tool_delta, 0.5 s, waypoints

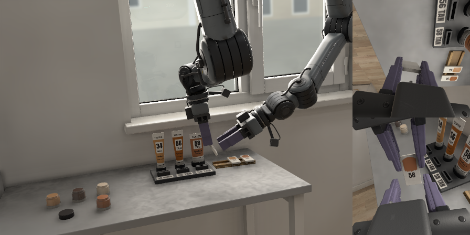R 121 315 1089, -87 50 0, 1 0 100, 44. L 73 302 1092, 15 99 0, 4 -1 100, 33. Base. Camera 1211, -2 20 98, 100 8 0

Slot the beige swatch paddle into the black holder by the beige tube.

R467565479485452566495 L516541515493520565490 B500501500
